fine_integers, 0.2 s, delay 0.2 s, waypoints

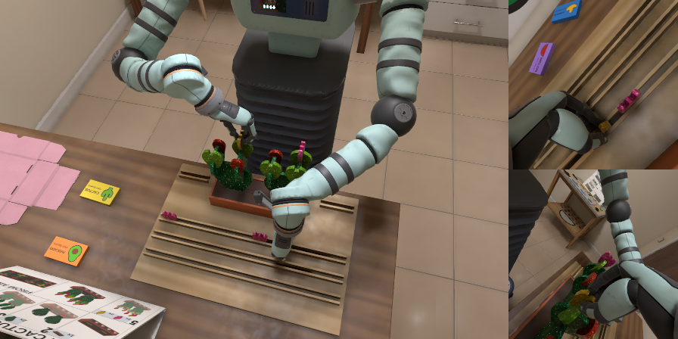R 385 -38 250, 1 2 -100, -4 100 2, 6, tips 13 30 104, 18 48 105, 4 48 105. L 525 94 43, -47 0 -88, -88 0 47, 7, tips 13 -29 104, 18 -48 105, 3 -49 104. Base. Camera 899 179 934, -53 -20 -83, -27 96 -6
38492,-3845,25001,-585,31309,238,559,1269,2982,10360,1760,4799,10490,354,4804,10477,52506,9431,4262,19478,-19469,-4863,702,1260,-2909,10420,1786,-4850,10483,317,-4892,10444,0,0,0

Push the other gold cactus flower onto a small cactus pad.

38416,-3881,25149,-474,31293,26,779,1267,2818,10372,1760,4950,10493,354,4954,10477,52408,9485,8231,19490,-19504,-4830,278,1265,-3158,10359,1768,-4712,10464,322,-4774,10394,92,34,7
